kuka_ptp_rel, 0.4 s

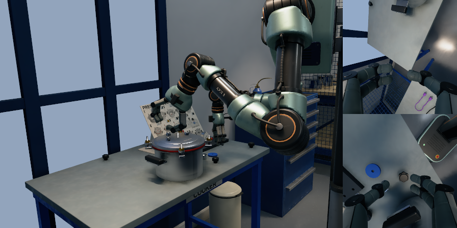R joints 6 5 93 6 -98 -130, 447 -268 108, -1 0 -100, -65 76 1, 41, tips 0 -30 146, 12 28 146, -12 28 147. L joints -12 28 141 19 -90 21, 438 282 320, 58 0 -81, -81 0 -58, 25, tips 0 22 130, 12 -20 131, -12 -20 130. Torso joints 943. Base. Camera -56 1112 556, 47 -86 -20, -88 -48 -4

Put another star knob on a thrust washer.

R: PTP_REL {A1 1.46, A2 -2.78, A3 -6.69, A4 -2.85, A5 5.09, A6 -13.80}
R: GRIP(40.5)
L: PTP_REL {A1 -0.05, A2 -0.18, A3 0.14, A4 -0.15, A5 -0.10, A6 -0.10}
